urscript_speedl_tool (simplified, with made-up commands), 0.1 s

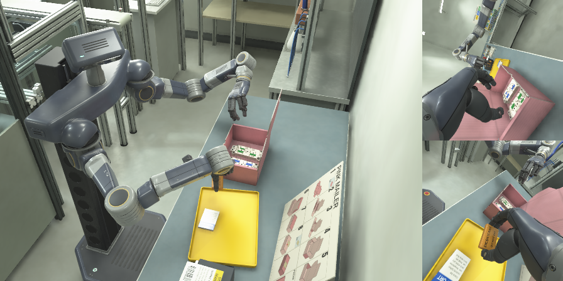R 23 981 956, 0 100 1, 12 -1 99, 55, tips 15 10 124, 24 80 125, 7 81 126, -10 42 57, -22 41 51. L 120 950 1298, 24 84 -49, 57 29 77, 52, tips 15 -13 124, 24 -80 125, 6 -80 125, -10 -40 66, -22 -39 60. Base. Camera 1954, 0 64 77, 100 0 0

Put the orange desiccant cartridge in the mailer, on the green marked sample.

right: speedl(in_tool([-0.048, 0.215, 0.001, -0.03, -0.01, 0.15]), a=5)
right: rq_move(148)
right: set_thumb([0.000, 0.000, 0.000])
right: set_index([0.000, 0.000, 0.000])
right: set_middle([0.000, 0.000, 0.000])
right: set_ring([0.000, 0.000, 0.000])
right: set_little([0.000, 0.000, 0.000])
left: speedl(in_tool([0.000, 0.000, 0.000, 0.00, 0.00, 0.00]), a=5)
left: rq_move(116)
left: set_thumb([0.000, 0.000, 0.000])
left: set_index([0.000, 0.000, 0.000])
left: set_middle([0.000, 0.000, 0.000])
left: set_ring([0.000, 0.000, 0.000])
left: set_little([0.000, 0.000, 0.000])
set_base([0.000, 0.000, 0.00])
